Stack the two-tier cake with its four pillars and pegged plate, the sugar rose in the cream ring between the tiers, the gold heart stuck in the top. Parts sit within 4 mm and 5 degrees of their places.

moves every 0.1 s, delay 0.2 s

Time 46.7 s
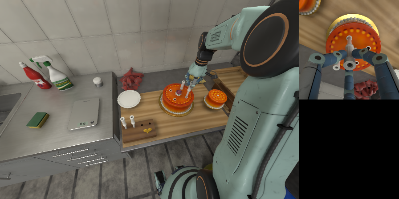C551 R562616370500600500402500479013t500486645i513507646m486507646e552517291

R501527501
R500520501
R500512500
R500507499
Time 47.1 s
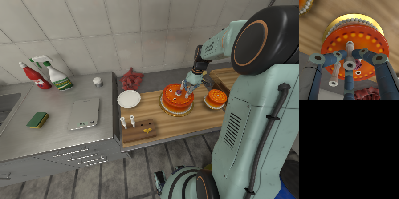C551 R562629370500600500402500479013t500486645i513507646m486507646e552521296

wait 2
Rt500504498i492498496m508497496
Rt500501500i497499499m503499499
Rt500499500i501501500m499501500
Rt500497500i503502500m497502500
Rt500495500i504503500m496502500
Rt500489500i509505500m491505500
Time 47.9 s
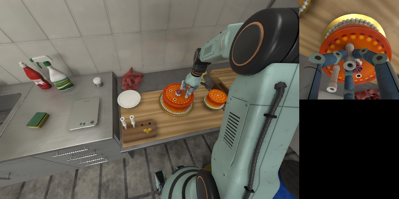C551 R562631370500600500402500479015t500486646i514508646m486508646e552521298

Rt500491501m493504501
Ri505503501
Rt500497501
R500494501
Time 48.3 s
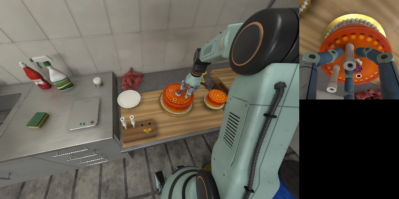C551 R562631370500600500402500479032t500476646i521512646m479512646e552521298

R499486500m500501500
R497480498
R493478495
R483477490
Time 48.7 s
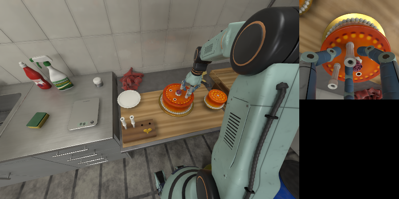C551 R562628370500600500402500479037t500474647i523513647m477513647e552521296

R471477485
R464480480
R461486477
R460491475
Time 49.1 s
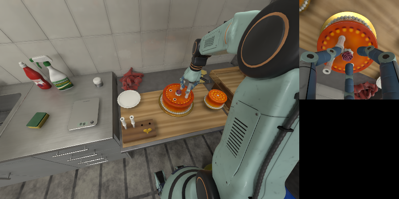C551 R555618366501600500402501479037t500473647i523513647m477513647e549516288

R458496474
R456500475
R454502475
R456503476
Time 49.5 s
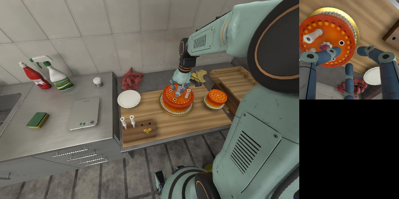C551 R537614355501600501402501479037t500473647i523513647m477513647e545511278

R457504477
R456504477
R455504476
R455505476
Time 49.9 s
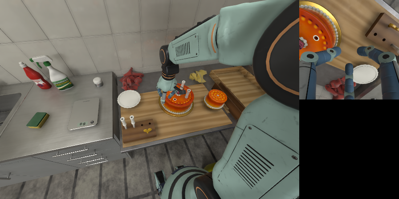C551 R517615344501600501402501479037t500473647i523513647m477513647e541510273

R454505476
R454506476
R456508476
R459510477
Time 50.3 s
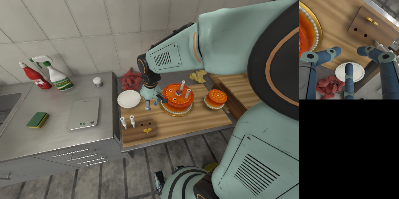C551 R497617334501600501402501479037t500473647i523513647m477513647e538509271

R462512479
R472511486
R484508494
R494504498
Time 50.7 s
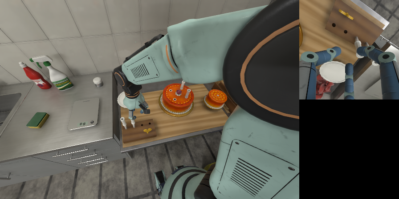C551 R479621323501600501402501479037t500473647i523513647m477513647e531511272

hold
hold
hold
R499506500
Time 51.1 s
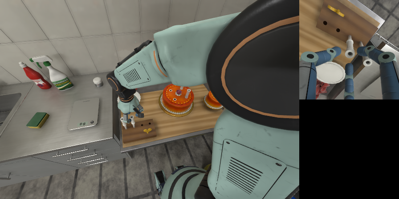C551 R475623322501600500402501479037t500473647i523513647m477513647e529512274

R498512500
R498516500
R499517499
R500515500500500501500
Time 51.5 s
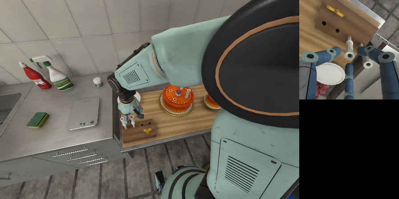C551 R475626322500600500402500479037t500473647i523513647m477513647e527513275

R500511500
R500506500
hold
hold
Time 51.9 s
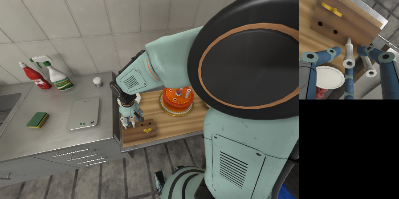C551 R474632321500600500402500479037t500473647i523513647m477513647e525514277

Rt500506500i495497500m505497500
Rt500504499i498499499m502499499
Rt500505499i494496498m506496498
Rt500505500i496497500m504497500
Rt500503501i497498501m503498501
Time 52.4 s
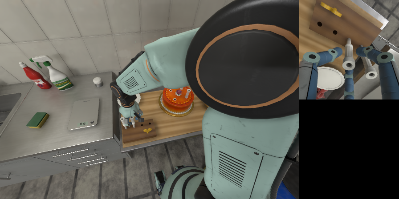C551 R474633321500600500402500479030t500477647i520512647m480512647e525514277

Rt500504501i498499501m502499501
Rt500504500i496498500m504498500
Rt500502499i497499499m503499499
Rt500505498i493496497m507496497
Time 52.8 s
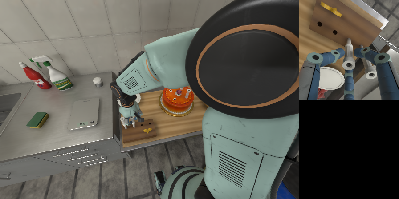C551 R474633321500600500402500479022t500481647i517509647m483509647e525514277

Rt500502499i498499499m502499499
Rt500505499i495497498m505497498
Rt500507497i491495496m509495496
Rt500508496i490494495m510494495
